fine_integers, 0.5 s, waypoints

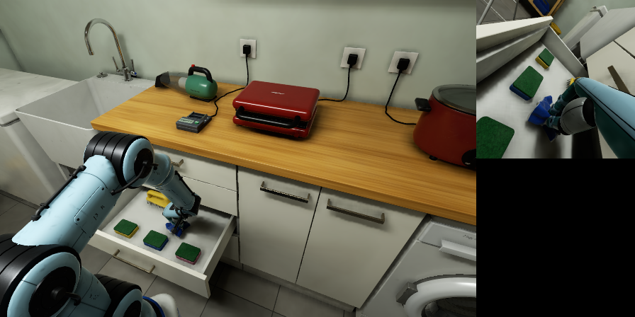R 691 -199 78, 14 -17 -98, 77 63 0, 0, tips 19 47 149, 26 64 151, 5 60 150, -15 57 145, -33 60 130. Camera -63 -197 1000, 73 -29 -62, -38 -92 -2
69052,-19879,7762,12581,26555,-1430,0,1939,4667,14895,2616,6358,15056,507,5999,14993,-1499,5694,14494,-3273,6015,13041

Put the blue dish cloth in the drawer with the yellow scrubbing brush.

64120,-25826,5506,12907,27262,-905,0,1994,6636,14200,2443,5072,14603,500,5479,14713,-1499,5741,14460,-3266,6013,13042
